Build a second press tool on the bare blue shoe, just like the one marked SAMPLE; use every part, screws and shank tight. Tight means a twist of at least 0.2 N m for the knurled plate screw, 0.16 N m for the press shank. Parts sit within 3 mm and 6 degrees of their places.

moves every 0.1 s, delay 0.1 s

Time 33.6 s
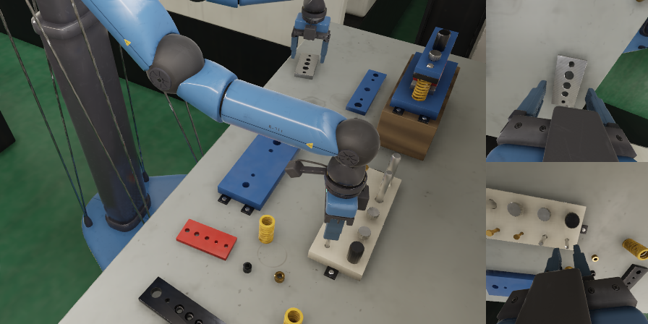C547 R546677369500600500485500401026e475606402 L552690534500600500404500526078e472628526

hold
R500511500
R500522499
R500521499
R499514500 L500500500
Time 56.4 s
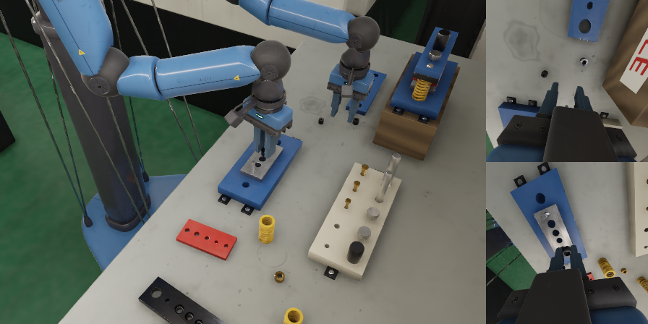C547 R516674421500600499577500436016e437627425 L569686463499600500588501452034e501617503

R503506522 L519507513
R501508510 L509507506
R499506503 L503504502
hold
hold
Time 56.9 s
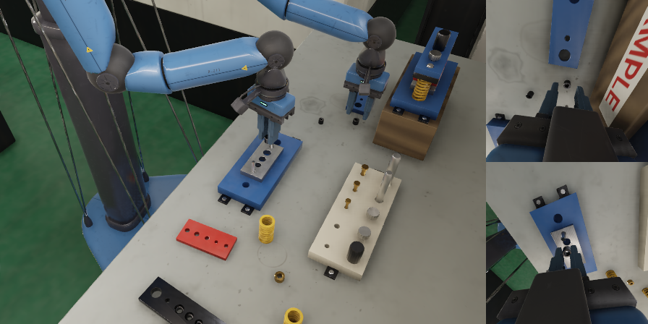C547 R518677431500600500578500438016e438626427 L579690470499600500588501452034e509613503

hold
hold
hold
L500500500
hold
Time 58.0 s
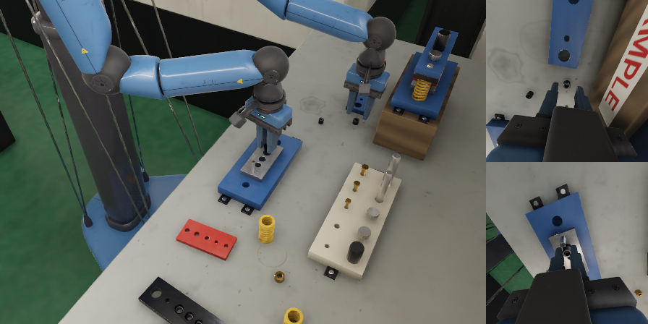C547 R518684431502600504578501438016e436627427 L579690470500600500588500452034e509613503

R499504500
R499502500
R498501499
R499501498
R501500497
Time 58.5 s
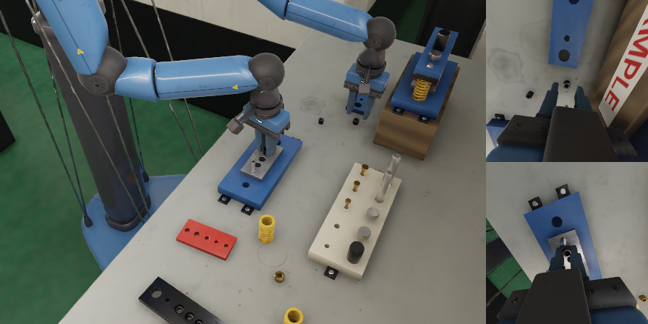C547 R517686431506600507578500438016e434627427 L579690470500600500588500452034e509613503

R500500498499500501500
R499501500498500502500
R500503501496500503500
R501504501494500504500
R500503501496500503500
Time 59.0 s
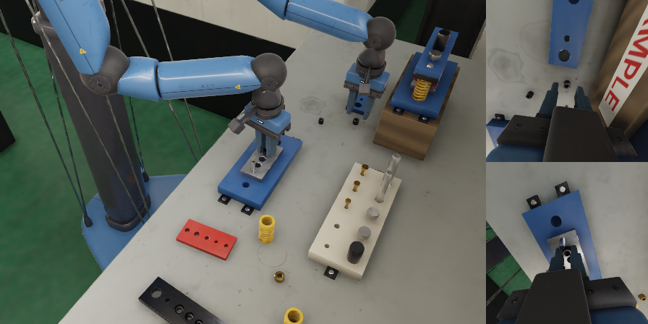C547 R518687431503600504578500438016e436627427 L579690470500600500588500452034e509613503

hold
R500499500
hold
hold
hold
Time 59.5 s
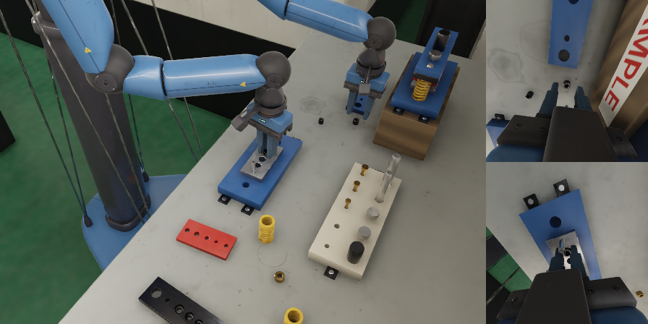C547 R518688431500600500578500438016e438626427 L579690469500600500588500452034e509613503

L500507500
L499514499
L499513499
L500508499
L500504500
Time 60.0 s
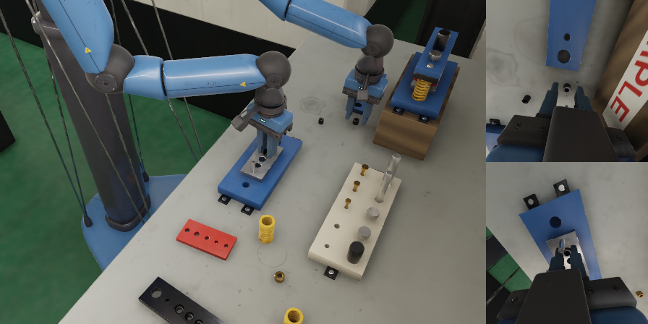C547 R518688431500600500578500438016e438626427 L578695469499600500588501452034e510612503

hold
hold
R500500500500500500515 L500500500500500500474
R500500500500500500511
hold
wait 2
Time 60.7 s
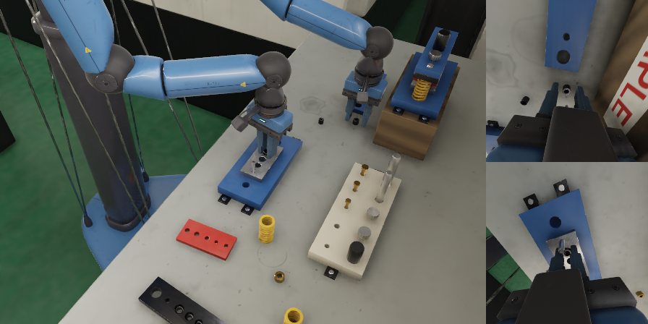C547 R518688431500600500578500438021e438626427 L579695469500600500588500452029e511611502

hold
hold
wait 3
R499484500 L497483499
R499468498 L492468496
R500463489 L480466487
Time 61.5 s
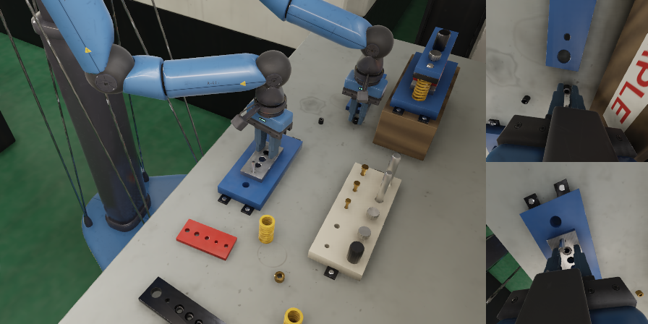C547 R518685431500600500578500438027e438626427 L578693469500600500588500452015e509613503

R501467477500500500511 L467472478
R502481462 L459480472
R503497452 L456488470
R503505448 L455493469
R503506448 L455494469
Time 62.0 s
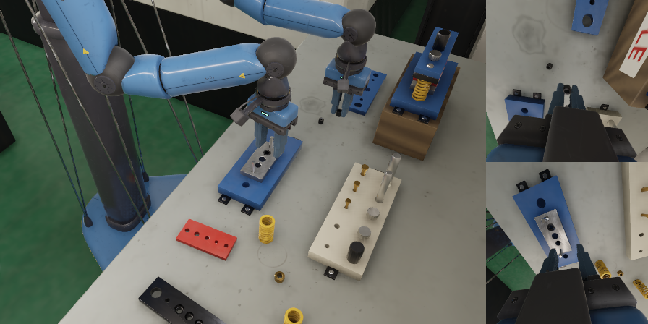C547 R518673416500600501578500438038e440626424 L561679457500600500588500452015e495619503

R503506448 L454493470
R503506448 L454492470
R503505448 L454493470
R503505448 L455493469
R503506447 L456495469
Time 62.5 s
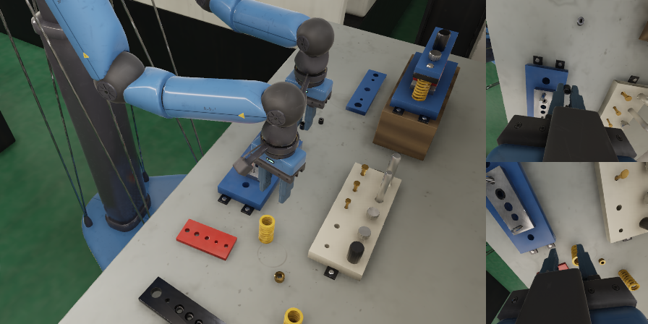C547 R520676387500600501578501438038e446624416 L536675441500600500588500452015e484622501

R503507448 L457498471
R503511450 L465507477
R503515454 L475516484
R502520465 L487517491
R502523478 L496513497
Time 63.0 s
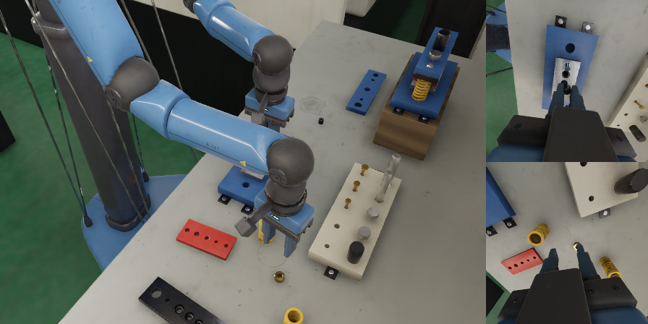C547 R521681360500600501578501438038e455618403 L516678427500600501588500452015e479622497

R501520490 L499506500
R500513497
R500506501
hold
L500500500
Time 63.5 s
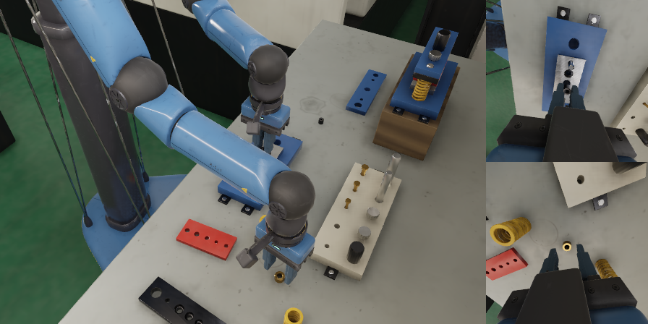C547 R522690354500600501578500438038e458615399 L515681426500600500588500452015e478622497

hold
hold
hold
hold
L499504500497500501500
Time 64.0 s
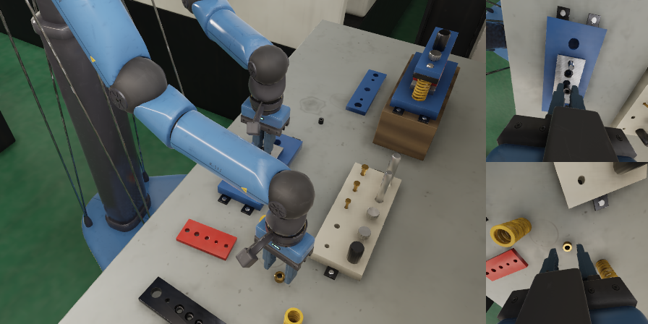C547 R522690354500600500578500438038e458615399 L515681426500600500588500452015e478622497

L499509499495500502500
L500510499495500503500
L500508500496500502500
L500506500497500501500
L499504500
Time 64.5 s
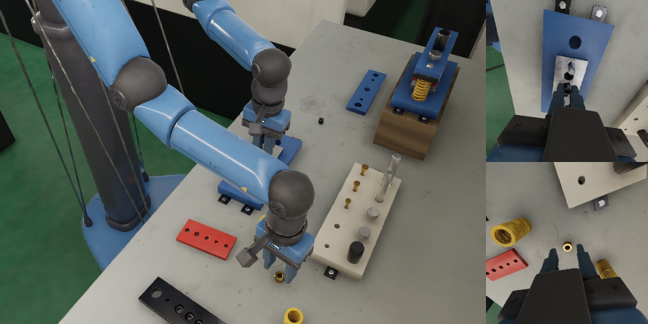C547 R522690354500600500578500438038e458615399 L515685426496600493588500452015e478623499

L499502502
L500501503
L501501502
L503500500501500500500
L502501500
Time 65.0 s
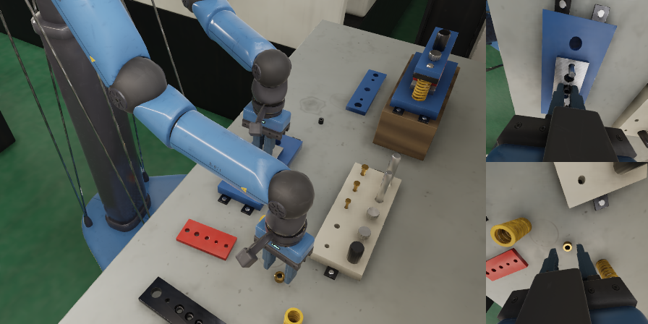C547 R522690354500600500578500438038e458615399 L515686426496600492588500452015e478623500

L500501500502500499500
L500503500505500497500
L499504499507500496500
L500503499
L500501500501500499500
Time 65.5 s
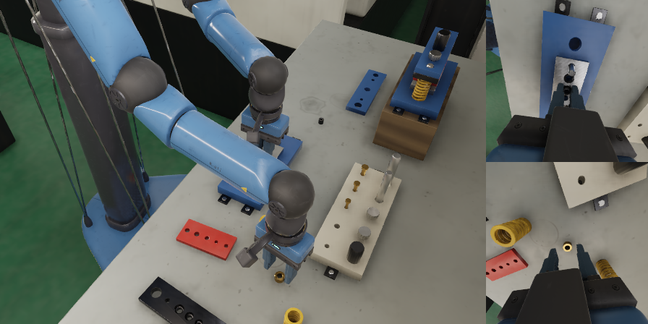C547 R522690354500600500578500438038e458615399 L515688426499600500588501452015e478622497

hold
hold
L500499500500500500514
L500500500500500500510
hold
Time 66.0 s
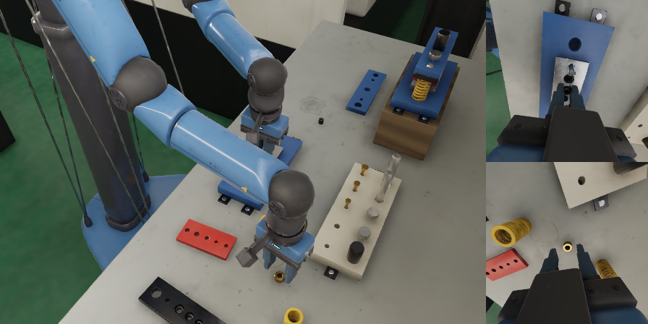C547 R522690354500600500578500438038e458615399 L515688426500600500588500452015e478622497

hold
L500491500
L501477501
L508469509500500500503
L518471520
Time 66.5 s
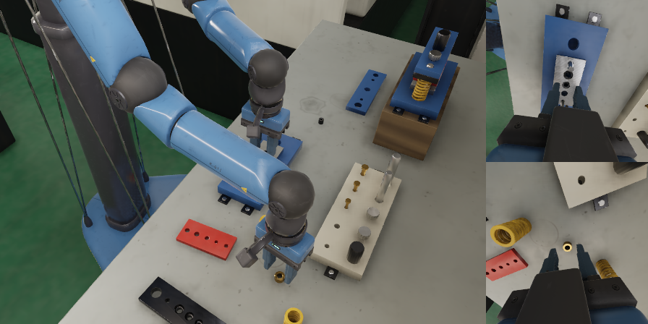C547 R522690354500600500578500438038e458615399 L516681426500600500588500452028e478622497

L526481529
L532494535
L534506537
L533512536
L533515535
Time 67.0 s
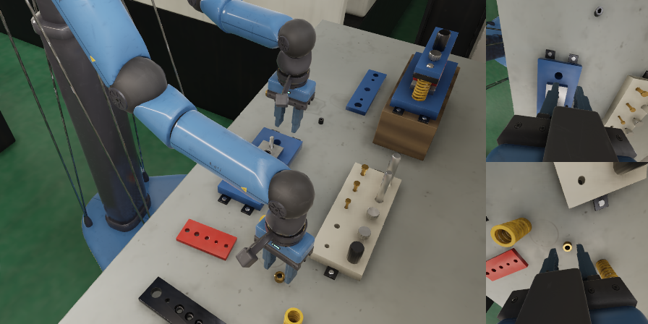C547 R522690354500600500578500438038e458615399 L531677443500600500588500452032e480624504

L533516536
L532515536
L531514534
L529513531
L524512526
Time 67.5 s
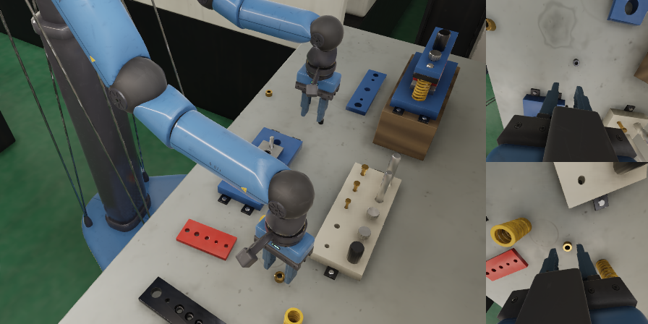C547 R522690354500600500578500438038e458615399 L549685462499600500588501452032e484624510

L517510519
L510508510
L504505504
hold
hold
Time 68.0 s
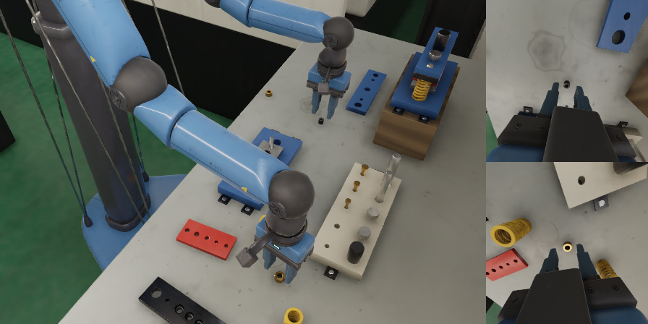C547 R522690354500600500578500438038e458615399 L555690470500600500588500452032e487624511

hold
L500500500
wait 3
L500507499
L499514499
L499513500
L500509500
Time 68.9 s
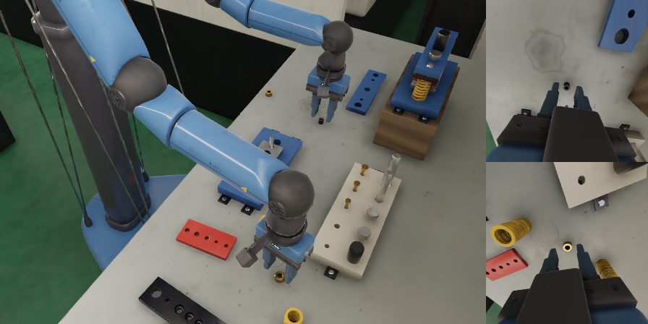C547 R522690354500600500578500438038e458615399 L555692469500600500588500452032e488623510

hold
L499501500
hold
L499500500500500500475
hold
hold
